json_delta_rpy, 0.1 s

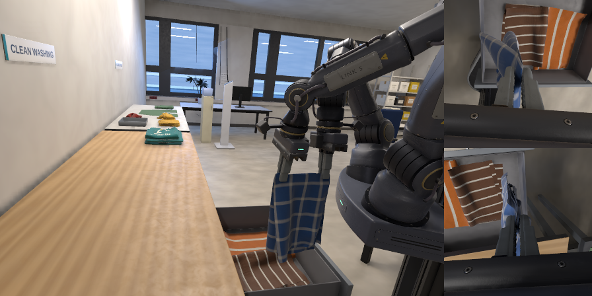R 266 183 1069, -6 14 -99, -48 86 15, 5. L 380 249 1069, 8 -14 -99, 48 -86 16, 9. Base. Camera 366 911 1318, 27 -92 -28, -95 -30 7

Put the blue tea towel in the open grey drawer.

{"right": {"position": {"x": -1.1, "y": -2.7, "z": -12.8}, "grip": 0.00}, "left": {"position": {"x": -1.0, "y": -2.9, "z": -12.8}, "rotation": {"roll": 0.4, "pitch": 0.0, "yaw": 0.0}, "grip": 0.05}}
